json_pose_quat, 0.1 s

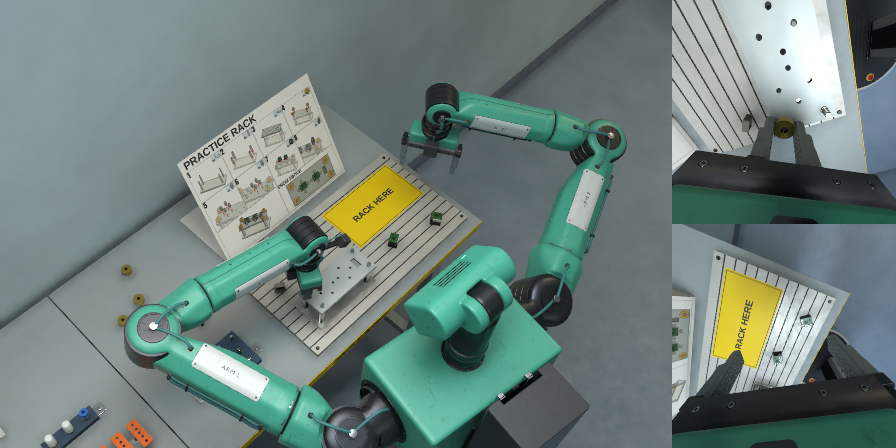R 513 -326 193, 0 0 -100, -76 -65 -1, 110. L 443 81 94, 0 0 -100, -94 34 0, 25. Base. Camera -269 593 1616, 44 -36 -82, -59 -81 4
{"right": {"position": [0.513, -0.326, 0.193], "rotation": [0.003, -0.907, 0.421, -0.001], "gripper": 0.110}, "left": {"position": [0.443, 0.081, 0.094], "rotation": [0.000, 0.575, -0.818, -0.002], "gripper": 0.025}, "base": [0.000, 0.000, 0.000]}

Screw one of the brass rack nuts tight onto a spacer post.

{"left": {"position": [0.442, 0.080, 0.094], "rotation": [0.004, 0.368, -0.930, 0.000], "gripper": 0.000}}
